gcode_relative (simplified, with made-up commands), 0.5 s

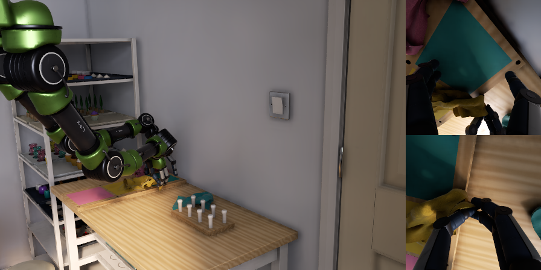R 621 109 825, 23 17 -96, 29 -95 -10, 0, tips 0 -2 144, 12 5 147, -12 -2 144. L 692 216 835, 0 0 -100, 61 -79 0, 120, tips 0 69 146, 12 -68 147, -12 -68 147. Base. Camera -204 -1303 1383, 59 78 -21, 80 -60 -3

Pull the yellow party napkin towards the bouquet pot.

T1 G91 G1 X2.6 Y6.6 Z4.4 A7.4 B5.4 C-14.3 S0.0
T2 G91 G1 X-0.3 Y-1.3 Z-6.7 A0.0 B0.0 C0.0 S119.1
